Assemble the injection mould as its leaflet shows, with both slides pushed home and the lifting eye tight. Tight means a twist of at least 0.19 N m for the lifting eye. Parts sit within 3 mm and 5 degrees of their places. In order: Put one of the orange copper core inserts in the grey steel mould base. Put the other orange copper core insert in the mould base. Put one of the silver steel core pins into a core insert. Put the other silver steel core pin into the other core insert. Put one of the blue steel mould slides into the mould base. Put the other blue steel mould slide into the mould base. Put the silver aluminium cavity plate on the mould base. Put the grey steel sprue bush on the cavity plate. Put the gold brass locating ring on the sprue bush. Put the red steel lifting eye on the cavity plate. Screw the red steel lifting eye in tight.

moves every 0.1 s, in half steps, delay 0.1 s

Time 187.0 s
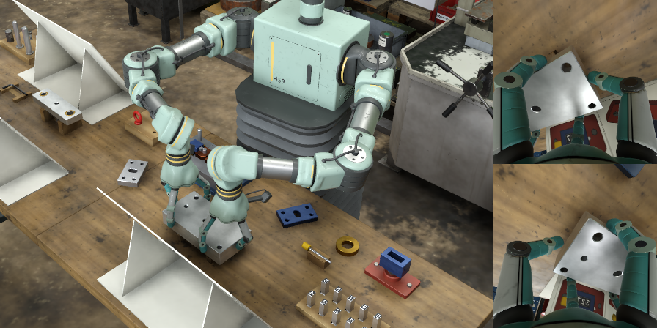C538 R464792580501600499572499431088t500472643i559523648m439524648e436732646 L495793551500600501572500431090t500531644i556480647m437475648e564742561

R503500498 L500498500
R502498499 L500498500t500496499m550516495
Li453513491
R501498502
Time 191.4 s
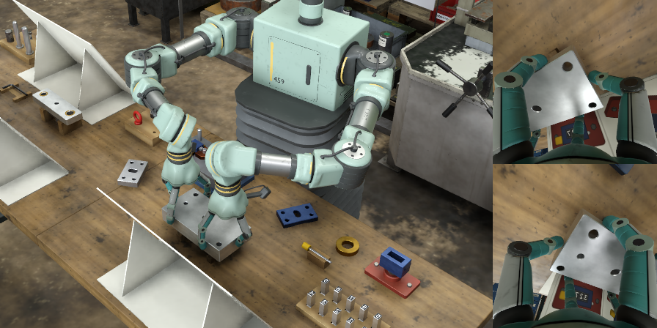C538 R464789579500600501572500431086t500472644i559518648m440519648e438730644 L494790551501600500572499431090t500532645i556480647m437476648e563740561

R502466509 L505464506
R501458512 L504458509
R502450516 L505442514
R502446519 L505436516
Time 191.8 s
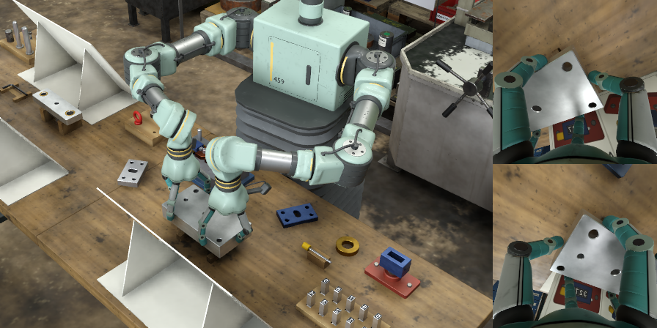C538 R465785580500600500572500431086t500472644i559518648m440519648e437727645 L495786552501600500572499431090t500532645i556480647m437476648e563737561

R501444524 L504434522
R500444527 L502440526
R501448534 L502446533
R502452539 L502452539
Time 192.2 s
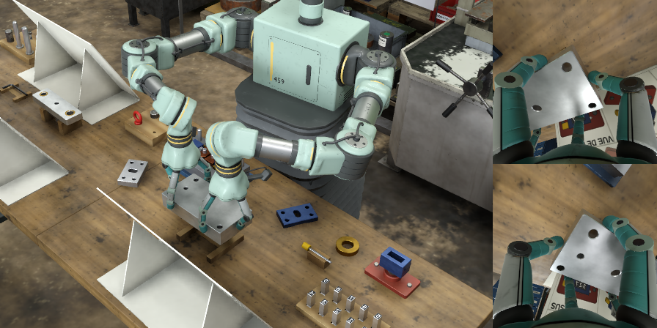C538 R465778583500600500572500431086t500472644i559518648m440519648e435722648 L495778555501600500572499431090t500532645i556480647m437476648e563732561

R501458544 L502458543m551514495
R500462547 L500462547
R500466550 L502464549
R500468553 L500466550
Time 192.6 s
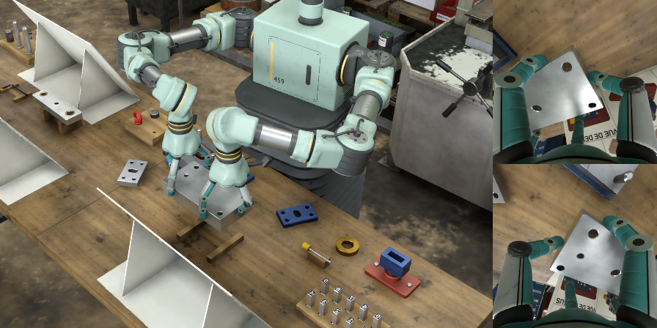C538 R465773590500600500572500431086t500472644i559518648m440519648e432720653 L495773562501600500572499431090t500532645i556480647m437476648e563730561

R500468553 L500468550
R499470551 L499472551
R499474551 L499476551
R499478551 L500480553m551513495
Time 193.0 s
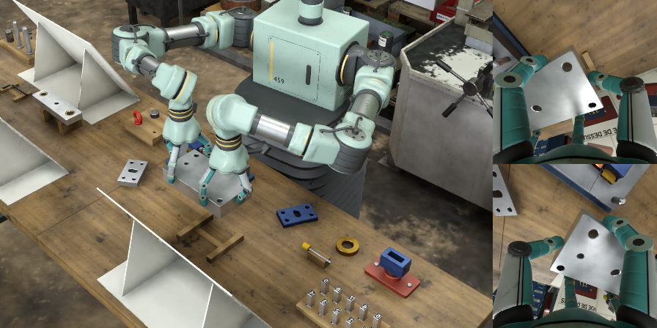C538 R464771598500600500572500431086t500472644i559518648m440519648e428718658 L494771570501600500572499431090t500532645i556480647m437476648e561729561

R499482551 L500484553
R500486553 L503486553
R501488554 L503488553
R501490554 L503488553
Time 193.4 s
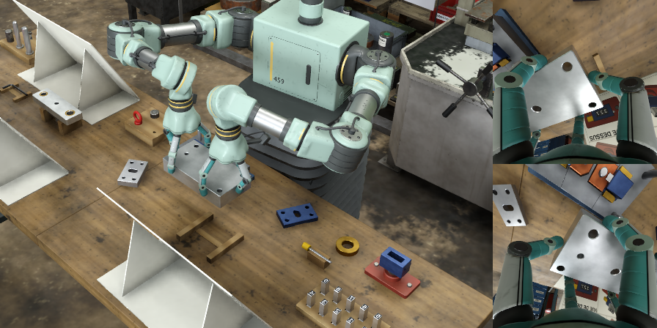C538 R464770607500600500572500431086t500472644i559518648m440519648e424718664 L494770578501600500572499431090t500532645i556480647m437476648e559730562

R501490554500498500500 L503488553
R499492556 L501488552501498502500i450510490
R499492556 L503488550
R499496556 L503488550e486496505
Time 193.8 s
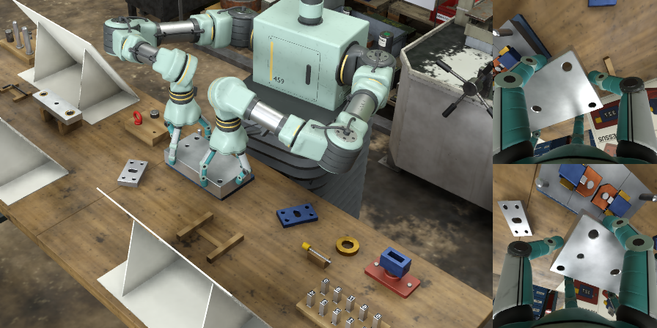C538 R464770615500600500573500431086t500472644i559518648m440519648e421719670 L494770587501600500573499431090t500531645i556480647m437475648e556731563

R501496554 L504488552e485488506
R501496554 L504488552
R501494554 L504488552i450511490
R501492554 L501490552
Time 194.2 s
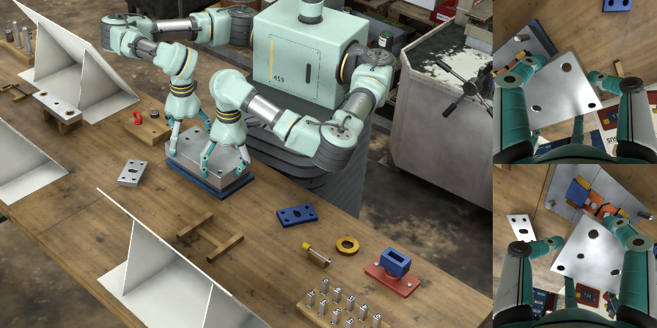C538 R464770623500600500573500431086t500472644i559518648m440519648e418719676 L494770595501600500573499432089t500531644i556479647m437475648e553730564

R500492553 L501490552
R500492553 L501490552
R501492552 L503490550
R503494553 L505490549
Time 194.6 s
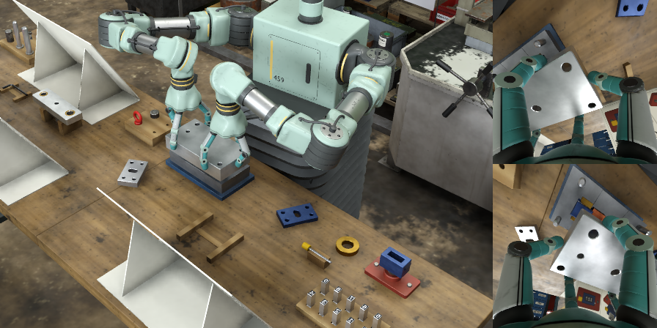C538 R463770632500600500573500431086t500472644i559518648m440519648e415720682 L494770604501600500573499432089t500531644i556479647m437475648e549731567

R503498553 L505494549
R503502550 L505496549
R502504546 L505500546m552514495
R503504540 L506500541
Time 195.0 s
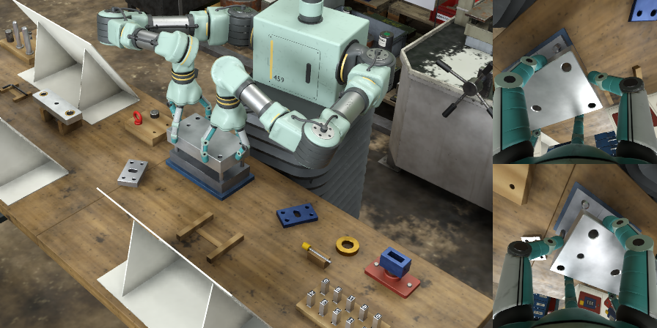C538 R463772640500600500573500431086t500472644i559518648m440519648e413722688 L494771612501600500573499432089t500531644i556479647m437475648e544733569

R504502532 L506498531
R504498522 L504496522
R504496512 L504494512
hold
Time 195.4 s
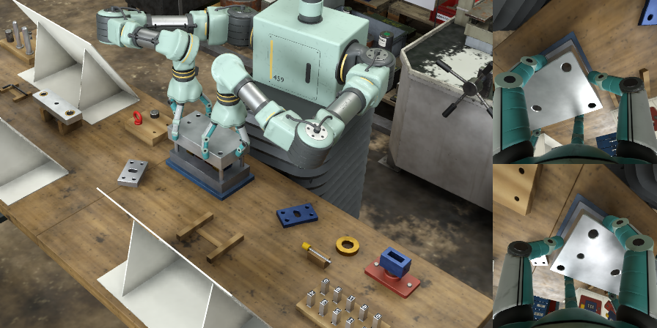C538 R463773644500600500573500432086t500472644i559518648m440519648e413723690 L494773616501600500573499432089t500531644i556479647m437475648e542734571

hold
R504492502
Lt500497499
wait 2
Re502478509
Re504460512
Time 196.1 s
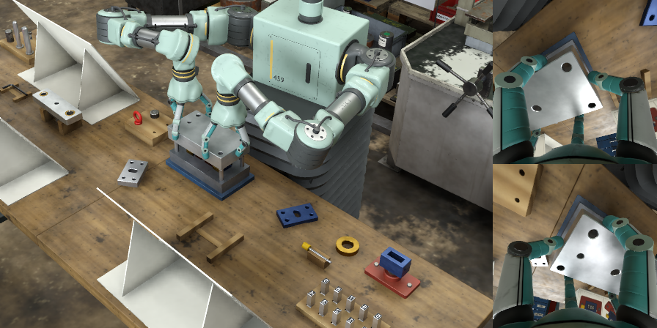C538 R463773644500600500573500432086t500472644i559518648m440519648e413722691 L494773616501600500573499432089t500531644i556479647m437475648e542735571

Re506448515
Re505452514
Li449511490
hold
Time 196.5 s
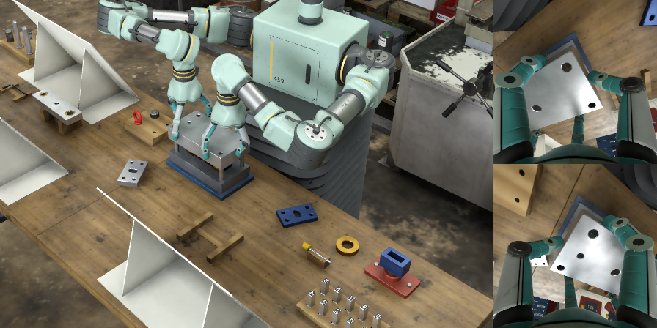C538 R463773644500600500573500431086t500472644i559518648m440519648e414715693 L494773616501600500573499432089t500531644i556479648m437475648e542735571

hold
Lm552513494
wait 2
R504492502
R504494502 L504490502
R505496504 L504494502
R505498504 L504498502
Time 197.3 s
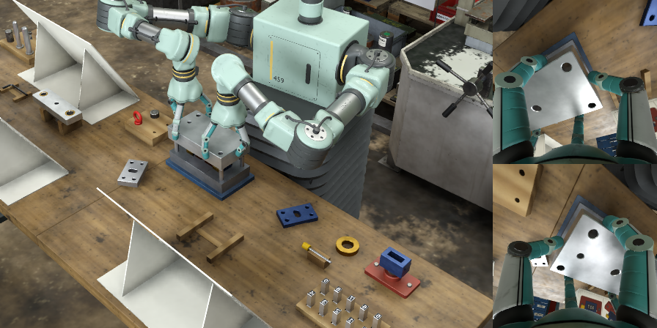C538 R463773644500600500573500431086t500472644i559518648m440519648e414714693 L494773616501600500573499432089t500531644i556479648m437475648e542735571

R505498504 L505500504t500498499
R505498504 L505498504
L506498501
R506496501 L506496501
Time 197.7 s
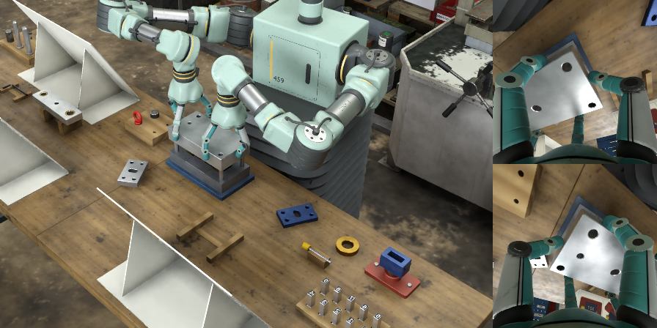C538 R463774644500600500573500431086t500472644i559518648m440519648e413715693 L494774616501600500573499432090t500532644i556480648m437475648e542736571

R506494501
hold
R504492502
hold
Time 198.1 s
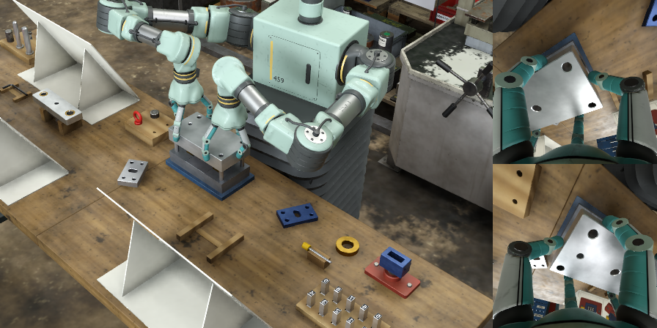C538 R464775644500600500573500431086t500472644i559518648m440519648e413715692 L494775616501600500573499432090t500532644i556480648m437475648e542736571

hold
L504492502
R502492503 L504494502
R502494503
R502496503 L504496502
R501498502 L503498500
R501498502 L504500499
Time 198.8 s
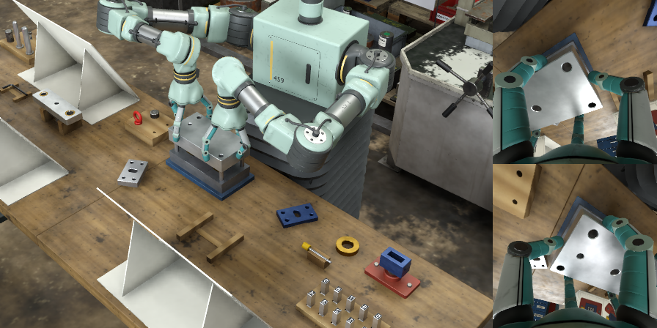C538 R464775645500600500573500431086t500472644i559518648m440519648e413716693 L494776617501600500573499432090t500532644i556480648m437475648e542737571

R502500503 L504500499
R502500503 L506500501i449511489
L504500502m553513494
R502498503 L504500502
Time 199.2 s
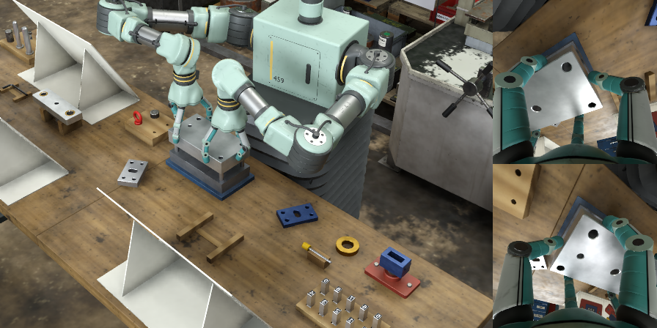C538 R463777644500600500573500432086t500472644i559518648m440519648e413717693 L494777616501600500573499432090t500531644i556480647m437475648e542738571

R502498503 L504500502
R502498503
R502498503 L504496502
hold
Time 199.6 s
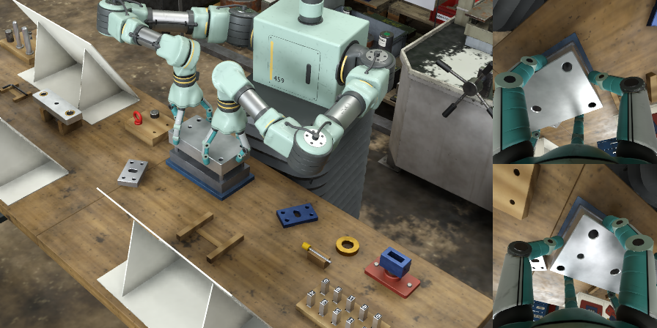C538 R463777644500600500573500432086t500472644i559518648m440519648e413717693 L494778616501600500573499432090t500532644i556480647m437475648e542739571

L504494502i449510489
hold
hold
hold
hold
hold
hold
hold
hold
hold
hold
hold
hold
hold
Lm553512494
hold
Li448510489
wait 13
Lt500498499
hold
hold
Lt500498500
hold
Lm552512494
hold
hold
hold
hold
hold
hold
hold
R502492503
hold
hold
hold
Lm553512494
R504494502 L504494502
R504496502
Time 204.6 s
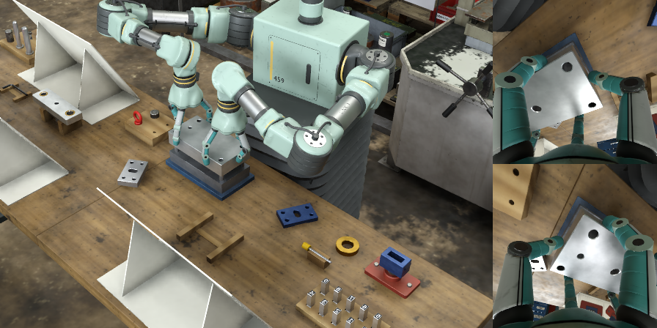C538 R463778644500600500573500431086t500472644i559518648m440519648e413718693 L494779616501600500573499432090t500532644i556480648m437475648e542739571

L504498502
R502498503 L504498502m552511494
R505498504 L506500501
R502502503 L506500501
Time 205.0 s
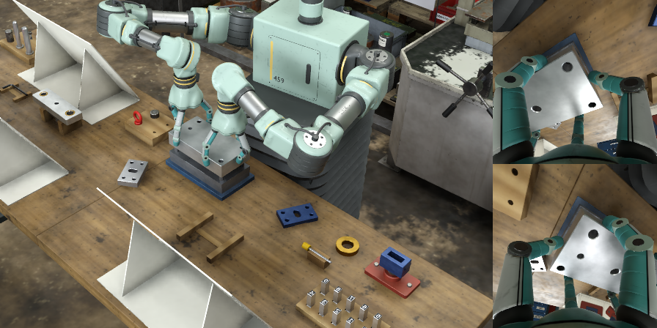C538 R463779644500600500573500431086t500472644i559518648m440519648e413718692 L494780616501600500573499432090t500532645i556480648m437475648e542740571

R502502503 L506500501i449510489
R502502503 L504500502
R504500502 L503500500i448510489
R504500502 L503500500
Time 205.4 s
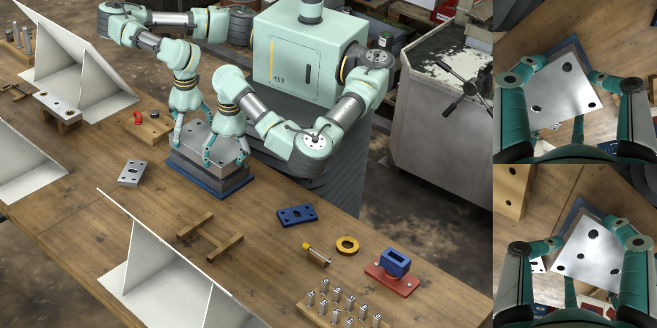C538 R463780644500600500573500431086t500472644i559518648m440519648e413719692 L494781616501600500573499432090t500532645i556480648m437475648e542741571

R504500502 L506500501
R504500502 L506500501i449509490
R504500502 L506500501
R504500502 L504500499i449510489
